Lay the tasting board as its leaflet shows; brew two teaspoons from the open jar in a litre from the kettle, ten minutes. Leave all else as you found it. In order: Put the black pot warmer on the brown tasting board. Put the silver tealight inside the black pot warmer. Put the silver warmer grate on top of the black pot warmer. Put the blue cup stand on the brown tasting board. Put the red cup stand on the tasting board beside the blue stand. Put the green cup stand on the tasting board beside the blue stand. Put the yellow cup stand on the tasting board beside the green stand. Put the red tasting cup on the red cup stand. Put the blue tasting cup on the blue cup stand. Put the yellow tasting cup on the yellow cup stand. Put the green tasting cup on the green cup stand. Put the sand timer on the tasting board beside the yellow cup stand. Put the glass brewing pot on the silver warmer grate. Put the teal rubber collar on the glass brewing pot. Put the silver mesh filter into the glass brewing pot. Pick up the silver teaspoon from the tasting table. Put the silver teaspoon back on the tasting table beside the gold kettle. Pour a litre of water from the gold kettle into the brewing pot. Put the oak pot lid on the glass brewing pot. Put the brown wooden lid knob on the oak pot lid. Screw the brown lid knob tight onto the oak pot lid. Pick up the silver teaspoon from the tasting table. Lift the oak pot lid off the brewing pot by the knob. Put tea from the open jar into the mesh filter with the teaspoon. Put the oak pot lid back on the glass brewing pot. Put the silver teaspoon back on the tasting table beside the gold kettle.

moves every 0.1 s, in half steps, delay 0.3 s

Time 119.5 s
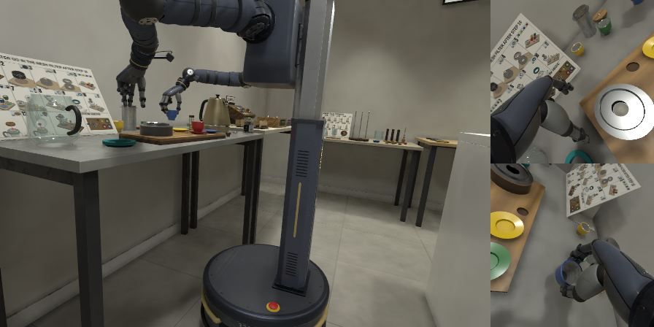C511 R412507594499600499430499428045t515516624i524576625m506577625r490542556l478542551e504458641 L401501497500600500577500436093t515507625i524399626m507400625r490460566l479461560e443447404

R586500446499482498500e541494517
R586502446499482498500e535492514
R586504446499480498500
R585508447497480499500
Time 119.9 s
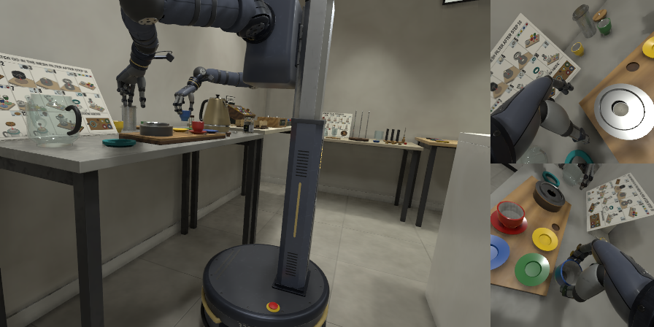C511 R431507582499600499441499420045t515516624i524576625m506577625r490542556l478542551e513457644 L401501497500600500577500436093t515507625i524399626m507400625r490460566l479461560e443447404

R582514451500484500500
R576518455500488500500
R554518466499492498500
R532516480499494498500
